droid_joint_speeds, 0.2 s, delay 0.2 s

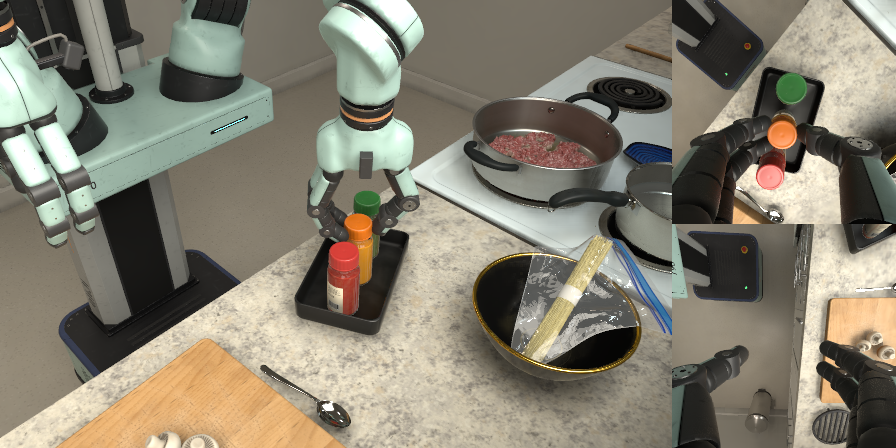R joints -2 7 -3 105 -45 81 -14, 491 -328 219, 0 0 -100, 100 -2 0, 91, tips 0 -58 176, 15 56 178, -15 56 178. L joints -19 62 15 52 -66 106 -132, 673 -13 109, -10 10 -99, 72 70 0, 29, tips 0 26 176, 15 -26 178, -15 -25 178. Torso joints 530. Camera 1070 -474 597, -54 56 -63, 72 69 1

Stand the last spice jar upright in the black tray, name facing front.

[0.00, 0.00, 0.00, 0.00, 0.00, 0.00, 0.00, 0.40, 0.000, 0.000, 0.000, 0.000, 0.000, 0.000, 0.000, 0.000, 0.000, 0.00, 0.01, 0.00, 0.00, 0.00, -0.01, 0.01, 0.80, 0.000, 0.035, 0.010, 0.000, -0.031, 0.010, 0.000, -0.030, 0.010, 0.000]
